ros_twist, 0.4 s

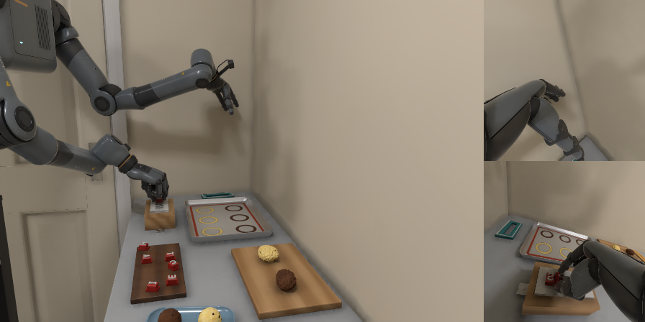R 403 123 76, 15 26 -95, 97 -24 9, 6, tips 17 30 124, 25 60 125, 6 45 65, -13 42 58. L 658 322 353, 41 7 -91, -17 -97 -15, 96, tips 17 13 122, 29 -106 123, 6 -107 125, -18 -107 121. Camera 548 -963 418, 11 97 -20, 99 -11 1

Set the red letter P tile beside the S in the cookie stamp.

right_twist: {linear: {x: 0.001, y: 0.004, z: -0.003}, angular: {x: -0.39, y: 0.17, z: -0.03}}
right_gripper: {position: 0.000}
right_thumb: {thumb_x: 0.000, thumb_y: 0.000, thumb_z: 0.000}
right_index: {index_x: 0.000, index_y: 0.000, index_z: 0.000}
right_middle: {middle_x: 0.000, middle_y: 0.000, middle_z: 0.000}
right_ring: {ring_x: 0.000, ring_y: 0.000, ring_z: 0.000}
left_twist: {linear: {x: 0.000, y: 0.000, z: 0.000}, angular: {x: 0.00, y: 0.00, z: 0.00}}
left_gripper: {position: 0.096}
left_thumb: {thumb_x: 0.000, thumb_y: 0.000, thumb_z: 0.000}
left_index: {index_x: 0.000, index_y: 0.000, index_z: 0.000}
left_middle: {middle_x: 0.000, middle_y: 0.000, middle_z: 0.000}
left_ring: {ring_x: 0.000, ring_y: 0.000, ring_z: 0.000}
